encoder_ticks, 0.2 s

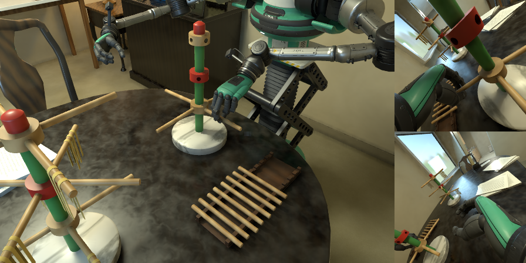R joints 63 50 -52 58 145 -57 -7, 638 -249 220, -11 96 -27, 99 11 1, 30, tips 15 24 124, 24 69 126, 6 69 125, -10 40 67, -21 39 59. L joints 91 59 -102 126 21 -70 88, 518 166 131, 27 4 -96, -96 -5 -28, 7, tips 15 -35 124, 23 -57 125, 6 -57 125, -10 -42 56, -22 -42 51. Torso joints 231. Base. Camera 1019 674 627, -50 -61 -61, -78 63 0
2766,2622,1451,2711,3698,1400,1973,30,15,24,124,24,69,126,6,69,125,-10,40,67,-21,39,59,3082,2720,891,3487,2291,1252,3055,7,15,-35,124,23,-57,125,6,-57,125,-10,-42,56,-22,-42,51,231,0,0,2048

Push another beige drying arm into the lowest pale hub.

2766,2622,1452,2710,3698,1399,1973,30,15,24,124,24,69,126,6,69,126,-10,40,67,-21,39,59,3080,2711,893,3486,2291,1245,3058,0,16,-45,120,22,-51,124,5,-51,123,-11,-43,56,-22,-42,51,231,0,0,2048
